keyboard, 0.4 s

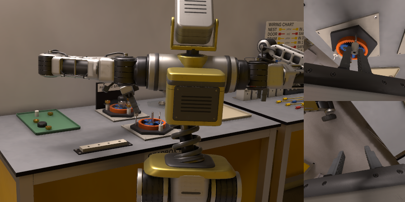R 467 388 1655, 0 100 0, -3 0 100, 50. L -46 467 1667, 40 91 2, -3 0 100, 17. Base. Camera 1409, 1 25 97, 100 -4 0

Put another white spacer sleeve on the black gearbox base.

L> f24 x17
